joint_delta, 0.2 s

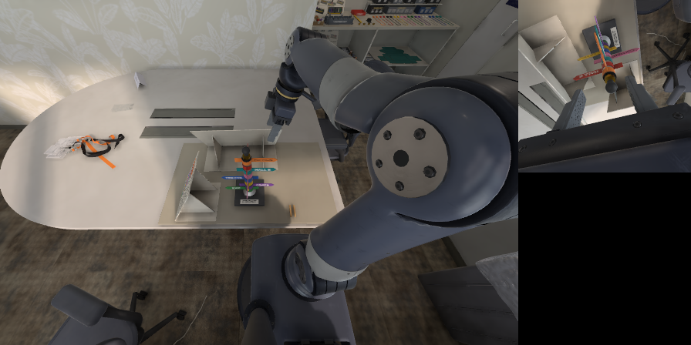R joints -9 10 86 15 82 -83, 424 115 444, 1 26 -97, -100 1 0, 61. Torso joints 545. Base. Head 0 56. Camera 11 154 818, 56 0 -83, 0 -100 0

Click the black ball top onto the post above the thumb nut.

done
